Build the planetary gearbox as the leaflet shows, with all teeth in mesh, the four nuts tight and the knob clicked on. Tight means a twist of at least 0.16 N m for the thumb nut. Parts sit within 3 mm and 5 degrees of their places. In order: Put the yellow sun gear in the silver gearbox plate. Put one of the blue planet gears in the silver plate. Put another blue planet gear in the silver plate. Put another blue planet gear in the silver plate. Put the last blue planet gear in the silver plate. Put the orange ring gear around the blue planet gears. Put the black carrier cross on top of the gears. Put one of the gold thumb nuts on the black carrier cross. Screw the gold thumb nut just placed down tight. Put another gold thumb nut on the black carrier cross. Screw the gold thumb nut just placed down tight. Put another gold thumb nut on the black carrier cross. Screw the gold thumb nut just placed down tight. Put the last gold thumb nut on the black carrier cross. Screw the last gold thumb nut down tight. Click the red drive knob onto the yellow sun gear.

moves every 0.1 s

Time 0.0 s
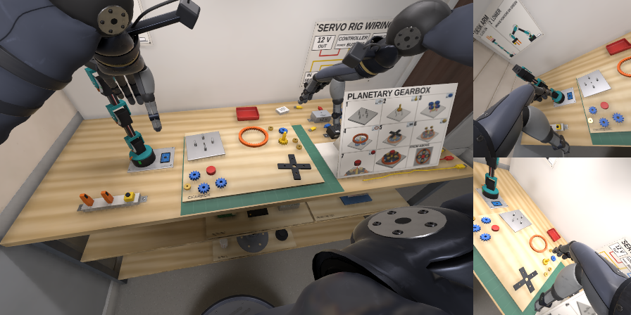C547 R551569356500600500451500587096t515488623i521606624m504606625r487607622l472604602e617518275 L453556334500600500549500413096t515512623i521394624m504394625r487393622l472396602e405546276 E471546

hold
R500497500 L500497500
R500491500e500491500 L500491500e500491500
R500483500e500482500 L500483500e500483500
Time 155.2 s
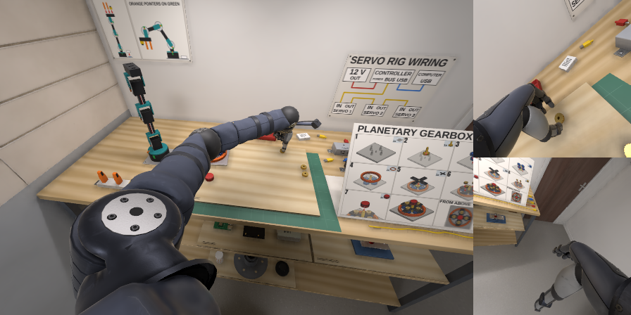C540 R632571194500600500579500562096t515488623i521606624m504606625r487607622l472604602e562521117 L551629419500600500480500402021t515478624i515428626m506457574r490460566l479461560e476579354 E552540

L499517500500501500500
L500509500
hold
hold
hold
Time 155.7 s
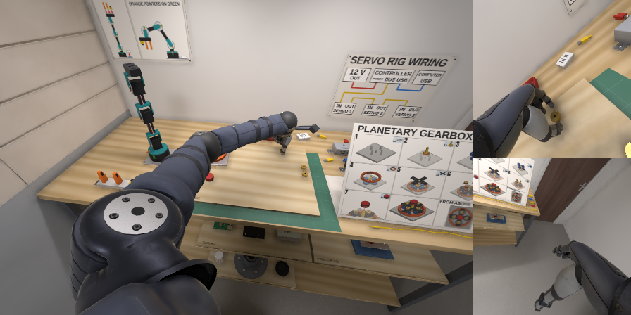C540 R632571194500600500579500562096t515488623i521606624m504606625r487607622l472604602e562521117 L551632419500600500479500402021t515478624i515428626m506457574r490460566l479461560e476581354 E552540

hold
Lt500496500i500505500
hold
Lt500496500i500506500
Lt500496500i500506500
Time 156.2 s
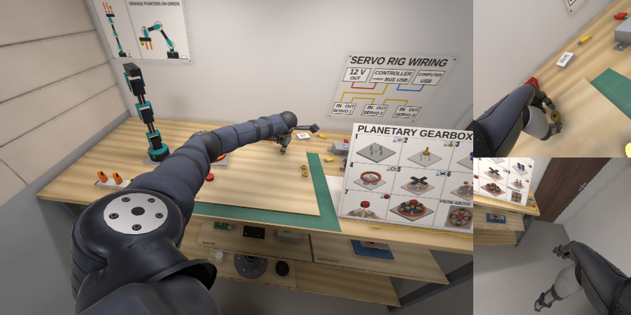C540 R632571194500600500579500562096t515488623i521606624m504606625r487607622l472604602e562521117 L551632419500600500479500402015t516475624i515432626m506457574r490460566l479461560e476581354 E552540

Li500506500
Lt499496500i500506500
Lt499496500i500506500
Lt500498500i500504499
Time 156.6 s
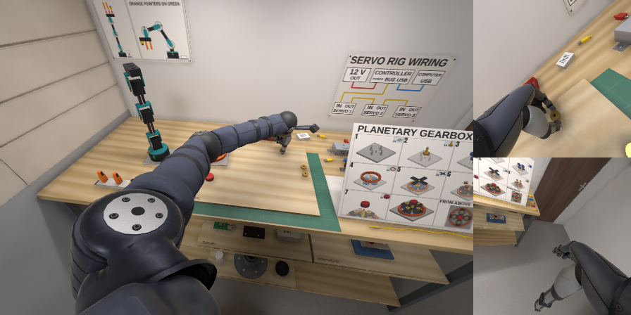C540 R632571194500600500579500562096t515488623i521606624m504606625r487607622l472604602e562521117 L551632419500600500479500402010t515472625i515438626m506457574r490460566l479461560e476581354 E552540

Lt501494498i501507497m500500498r500500499l500499498
Lt502489497i502511496m500500497r500500497l501500497
Lt502488496m500500497l501500497
Lt502487497i502510497m500500497r500500497l501500497
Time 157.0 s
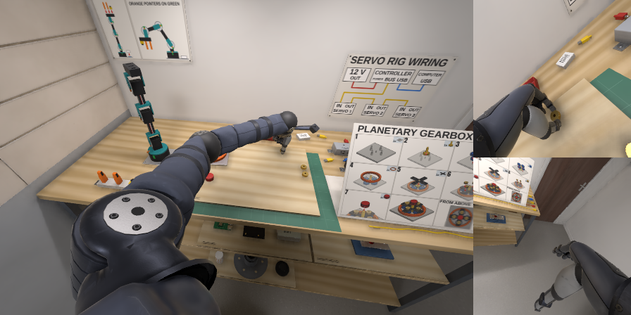C540 R632571194500600500579500562096t515488623i521606624m504606625r487607622l472604602e562521117 L551632419500600500479500402009t515472624i516439625m507456572r490460563l479461557e476581354 E552540

Lt501488497m500500497r500500497
L500500500t501492499i501508498m500500497l500500498
Lt501496499i500505499m500500497r500500497l500500498
L500498500m500500497r500499498l500499498
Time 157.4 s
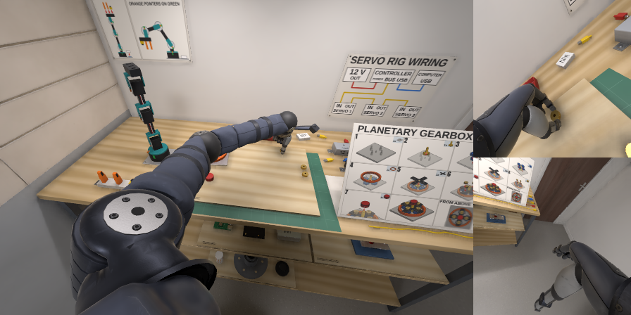C540 R632571194500600500579500562096t515488623i521606624m504606625r487607622l472604602e562521117 L551632419500600500479500402009t515472624i516439626m507456568r490460560l479461555e476581354 E552540

L499488500
L499476500t501494499r500498500l500499500
L497462499500498500500
L492455498500496500500
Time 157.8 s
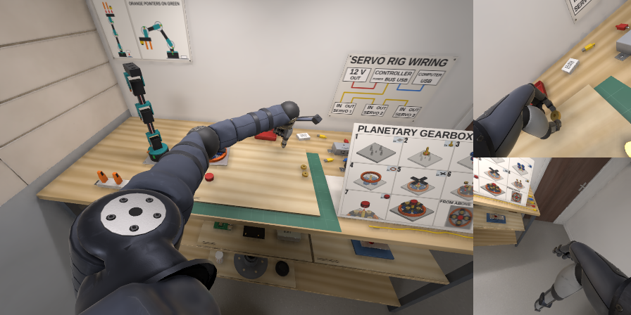C540 R632571194500600500579500562096t515488623i521606624m504606625r487607622l472604602e562521117 L551623419500600500480500402009t515472624i515439626m507456566r490459559l479459554e475578355 E552540

L474461496500493500500m500500501
L457474494500490501500e462487503
L444488495499488501500t501493498i501507498m500499500r499500499
L440496497499487500500t501492498i501508498m500499498l500500499
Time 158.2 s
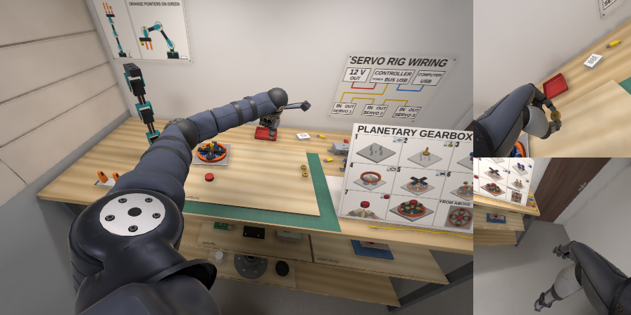C540 R632572194500600500579500562096t515488623i521606624m504606625r487607622l472604602e562521117 L532611417500600501496501400009t515472624i515439626m507456566r490458559l479459554e461573356 E552540

L438501497499487500500t501490498i501509497r500499498l500499498
L438501496499487500500i502510497m500500497r500499498
L438501496499486501500t502489497i502511496r500499498l500499498
L438501496499486501500t502488497
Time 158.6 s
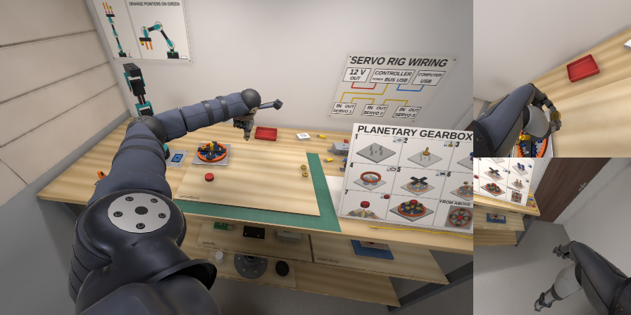C540 R632572194500600500579500562096t515488623i521606624m504606625r487607622l472604602e562521117 L505611416500600500516500401009t515471624i516440625m507455563r490457557l478458551e441569352 E552540

L439501497500488500500r500499499
L443502497500490500500
L455510497499492500500t501492498i501507498
L468519498499494500500t501495499i500504499m500500501r500501500l501500501
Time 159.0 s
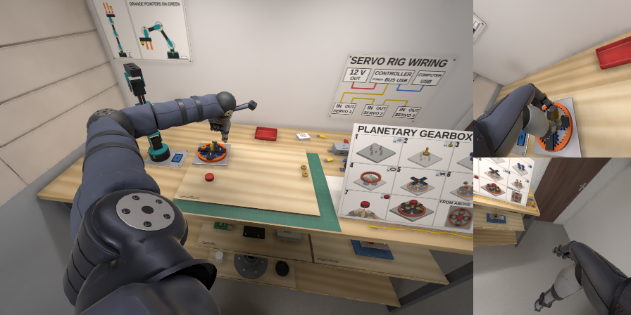C540 R632572194500600500579500562096t515488623i521606624m504606625r487607622l472604602e563521117 L486613415500600500528500404009t516471624i516439625m507455563r490457556l478458551e425561346 E552540

L483524500m500500502r500501502l501501502
L494521501500499501500
L499513500m500500502l500501502
hold
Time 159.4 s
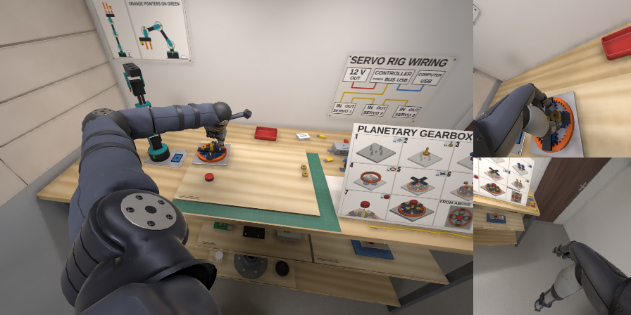C540 R632572194500600500579500562096t515488623i521606624m504606625r487607622l472604602e562521117 L481621415500600500531500405009t516472624i515438626m507456565r490458558l478459553e423560344 E552540

hold
hold
hold
L499500500m500500501r500501501
L498500500499500499500
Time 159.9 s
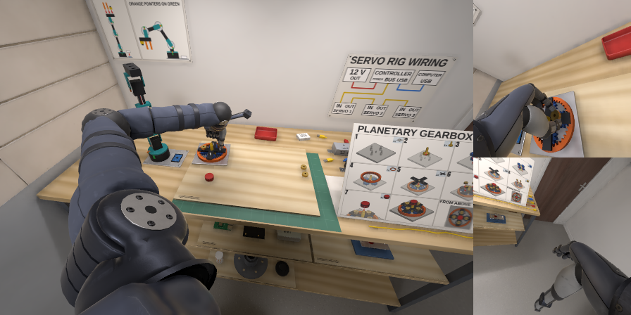C540 R632572194500600500579500562096t515488623i521606624m504606625r487607622l472604602e562521117 L481621414500600500531500405009t516472624i515438626m507456566r490458559l478459554e423560344 E552540

L498502499
L499504499
L500505500
L500505500500502500500
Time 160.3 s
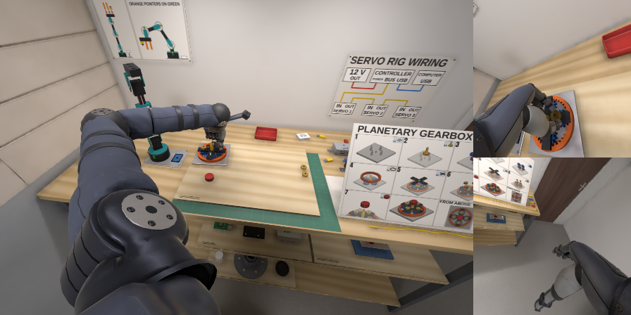C540 R632572194500600500579500562096t515488623i521606624m504606625r487607622l472604602e562521117 L480623414500600499531499405009t516472624i515438626m507456567r490459559l478459554e423560344 E552540

L500503499500514500500
L500502499500528500500
L500500499500535500500
L500500499500536500500t500494498i501507498
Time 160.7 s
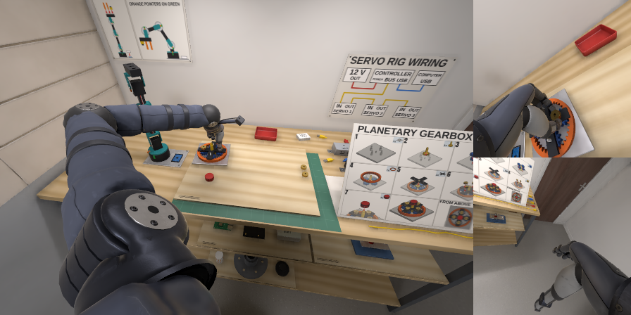C540 R632572194500600500579500562096t515488623i521606624m504606625r487607622l472604602e562521117 L480624414500600499492499400009t517471624i515438626m507456567r490459559l478459554e418556341 E552540

L500500499500536499500t499493498i501509498m499500499r500499499l501500499
L500500499500533499500t499492498i502510497m500500498r500499498l500499499
L500500499500521499500i502511497m500500497l500499498
Lt500491497i502512496r500499498
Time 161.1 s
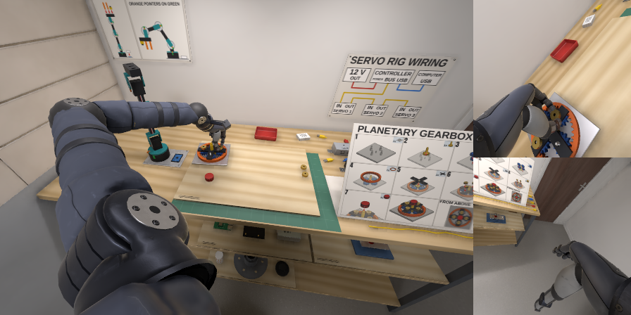C540 R632572194500600500579500562096t515488623i521606624m504606625r487607622l472604602e562521117 L480624414500600499455499411008t516470624i516438626m507456564r490458558l478459552e415552338 E552540

Lt500490497i502513496
L500500499500500500500t500492498i502511497m500499499l500500499
Lt500491498i502512497r499500499
Lt500493498i501509497r500500499
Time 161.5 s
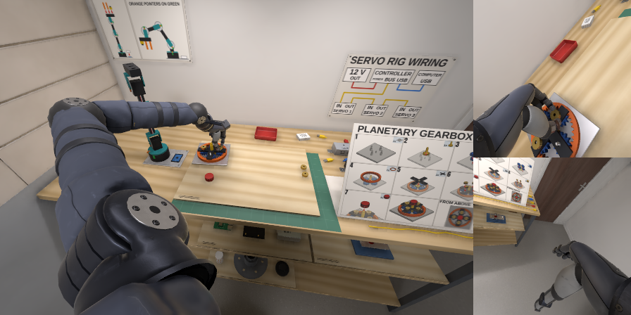C540 R632572194500600500579500562096t515488623i521606624m504606625r487607622l472604602e562521117 L480624414500600499455500411009t516470624i515438626m507455563r490457556l478459551e415551338 E552540

Lt500498499i500503499m500501500r500499500
Lt500501500i500499500r500500501l500500501
Lt500502500i500498500
Lt500503500i500497500
Lt500504500i500497500
Lt500501500
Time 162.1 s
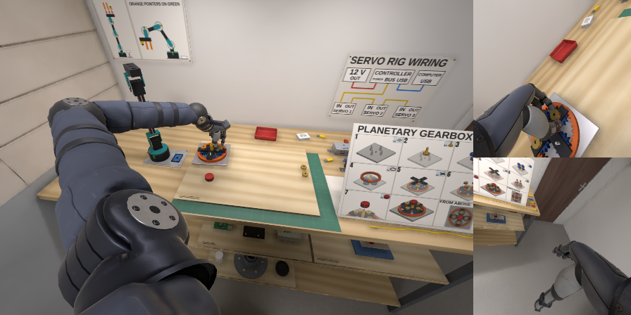C540 R632572194500600500579500562096t515488623i521606624m504606625r487607622l472604602e562521117 L480624414500600499455499411013t516473624i515435626m507456563r490457557l478458552e415551338 E552540

Li500497499m500500504r500500502l501500501
L500500500500498500500t500500501m500500506r500502504l501502504
L500502500500489500500i500499500m500500506r500500504l501501504
L500504499500479500500m499500506r500502505l500501502
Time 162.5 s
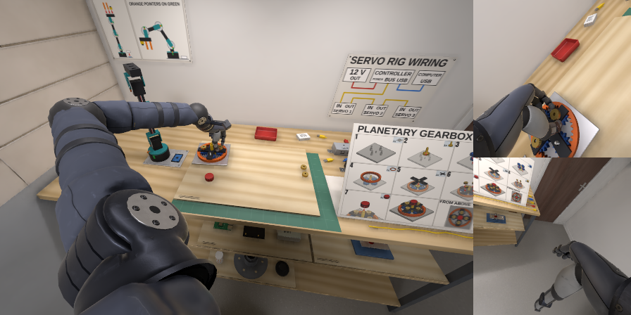C540 R632572194500600500579500562096t515488623i521606624m504606625r487607622l472604602e562521117 L480624414500600499461499408015t516474625i515431625m507456569r490458561l478460555e415552339 E552540

L500503499501474500500m499501505r500501505l500500502
L501501502501474500500
L509500507500483500500t499500500m500500502
L514500512l500500502
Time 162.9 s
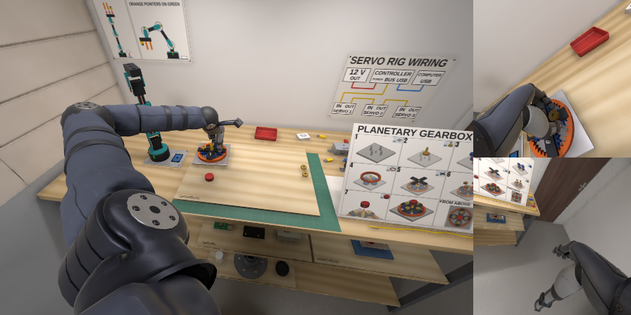C540 R632572194500600500579500562096t515488623i521606624m504606625r487607622l472604602e562521117 L482625415501600500493500400015t515475625i516431626m506457573r490459565l478460557e418556341 E552540

L507500509
L494500504t500499499
L486499501l501500501
L484499502t497496499
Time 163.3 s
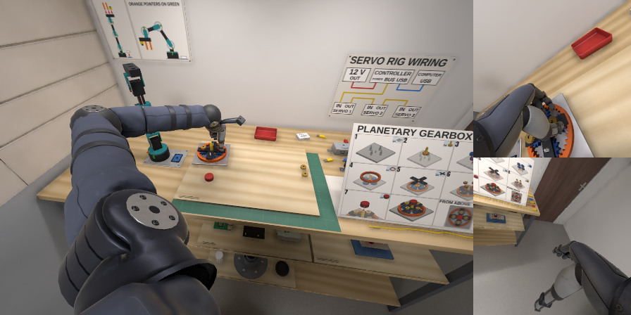C540 R632572194500600500579500562096t515488623i521606624m504606625r487607622l472604602e562521117 L482625417501600499494499400019t518478625i516431626m506457574r490459566l478460559e419557342 E552540

L484499505l501501501
R500499502 L483500504t494492499
L487500490t494489498
L495501475t497490498e486490489
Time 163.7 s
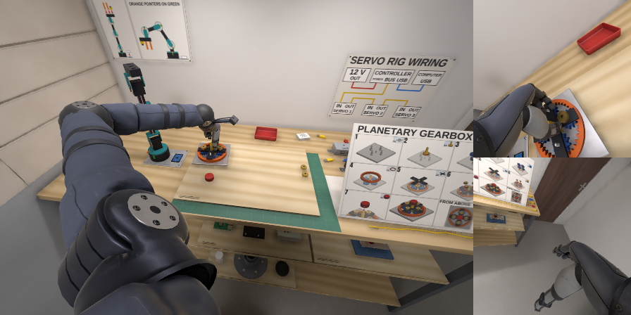C540 R632571195500600500579500562096t515488623i521606624m504606625r487607622l472604602e563521117 L476625416501600500494500400015t514474624i516431626m506457574r490459566l479461560e416553340 E552540

R500500498 L505500477t501499500e493497494
L511498490t502502501e501503501
L514501497t502503501e506505505
L517502498
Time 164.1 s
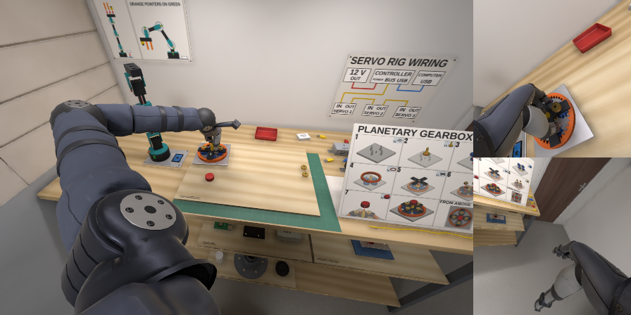C540 R632571194500600500579500562096t515488623i521606624m504606625r487607622l472604602e563521117 L478624411500600500494500400016t514473624i514428626m506456574r490459566l479461560e415553339 E552540

L518501496i501506499
R501501499 L516500498
L510500511i501511498
L503500525500500500500i501508498
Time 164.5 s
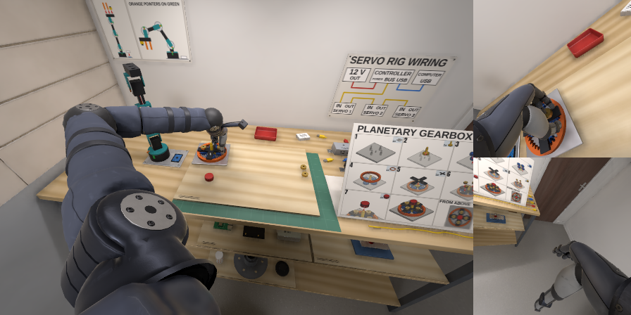C540 R632572194500600500579500562096t515488623i521606624m504606625r487607622l472604602e562521117 L484625412500600500494500400015t514474624i515432625m506456574r490459566l479461560e418556342 E552540

L495500521i500501500
L490500509i500497501
R500500500 L485500502
L482500502
